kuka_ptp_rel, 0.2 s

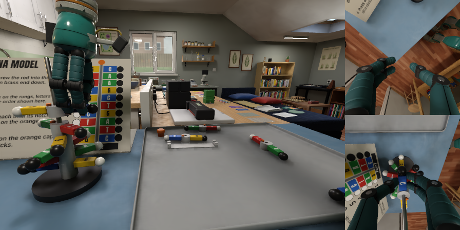R joints 123 39 -97 82 -64 71 77, 517 10 161, 0 13 -99, -97 25 3, 11, tips 0 -14 145, 12 13 147, -12 14 146. L joints 109 85 -67 97 -72 106 -115, 464 333 291, 0 0 -100, -91 -42 0, 30, tips 0 24 145, 12 -23 147, -12 -23 147. Torso joints 446. Base. Head -24 15. Camera 191 -38 216, 88 -39 -26, -40 -91 0

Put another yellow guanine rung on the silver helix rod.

R: PTP_REL {A1 -0.82, A2 -0.21, A3 -0.39, A4 0.36, A5 -0.72, A6 -0.99, A7 0.27}
R: GRIP(0.0)
L: GRIP(29.9)
